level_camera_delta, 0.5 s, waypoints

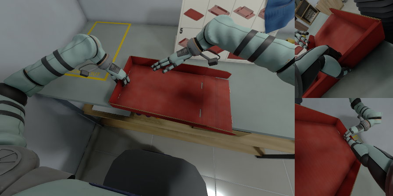R 88 393 333, -13 99 0, -99 -13 -3, 24, tips 46 87 63, 23 120 81, 3 128 86. L -143 436 302, -8 100 2, -96 -8 25, 3, tips 13 -30 103, 18 -45 104, 3 -46 103. Base. Head 12 48. Camera 1236, -5 89 46, 100 5 0

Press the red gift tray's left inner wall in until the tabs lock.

R436502528500503500499t500500500i500501499m500500500 L499502500500500500497t504472486i498521487m500507496 E499500
